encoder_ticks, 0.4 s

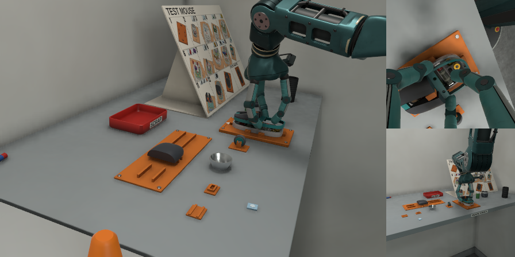R joints 59 11 86 -29 -80 -143, 212 -338 45, -19 19 -96, 19 97 15, 43, tips 0 -38 154, 8 4 153, -36 21 152. Torso joints 813. Base. Camera 633 317 307, -31 -87 -38, -95 30 8
2718,2176,3029,1722,1132,422,43,0,-38,154,8,4,153,-36,21,152,813,0,0,2048

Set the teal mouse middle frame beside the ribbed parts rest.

2719,2176,3059,1724,1105,406,28,0,-29,151,7,5,153,-27,15,150,813,0,0,2048
